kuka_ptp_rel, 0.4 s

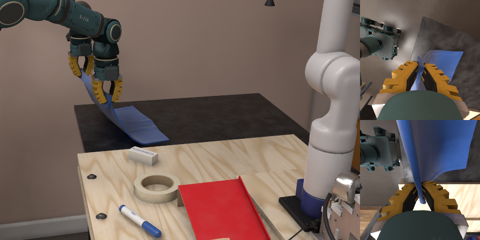R joints -9 36 18 94 -32 65 -57, 547 -33 134, 0 0 -100, 99 16 0, 5. L joints 9 18 11 108 -28 58 -65, 501 241 134, 0 0 -100, 99 16 0, 3. Torso joints 130. Camera 366 -1428 629, 26 89 -37, 96 -27 3

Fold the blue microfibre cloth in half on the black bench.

R: PTP_REL {A1 0.17, A2 -1.84, A3 -0.01, A4 3.03, A5 0.22, A6 -1.20, A7 1.09}
R: GRIP(6.1)
L: PTP_REL {A1 -0.36, A2 -1.06, A3 0.10, A4 1.81, A5 -0.56, A6 -1.03, A7 0.58}
L: GRIP(3.1)
